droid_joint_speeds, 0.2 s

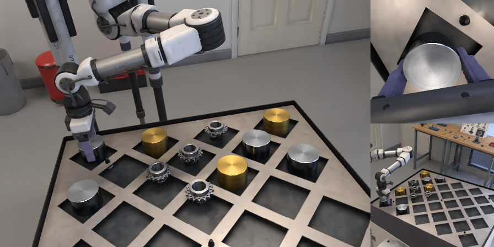R joints -23 98 96 139 96 80 -2, 488 -242 22, 11 -5 -99, 90 -41 12, 75. Torso joints 679. Base. Camera 1230 -342 676, -66 37 -65, 55 83 -8

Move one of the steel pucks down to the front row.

[0.00, 0.00, 0.00, 0.05, 0.01, 0.00, -0.05, 0.41, 0.000, 0.000, 0.000, 0.00]
